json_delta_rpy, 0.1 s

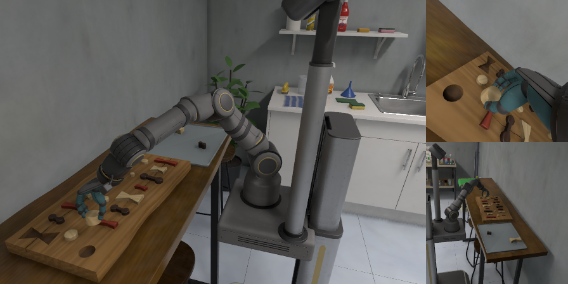R 451 396 93, 0 13 -99, 100 -1 0, 31, tips 13 18 104, 20 61 105, 5 61 105. Base. Camera -6 864 580, 25 -87 -43, -96 -28 1

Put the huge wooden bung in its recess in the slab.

{"arm": {"position": {"x": -3.8, "y": 12.2, "z": -3.5}, "rotation": {"roll": 0.0, "pitch": 0.1, "yaw": 0.3}, "grip": 0.20}}
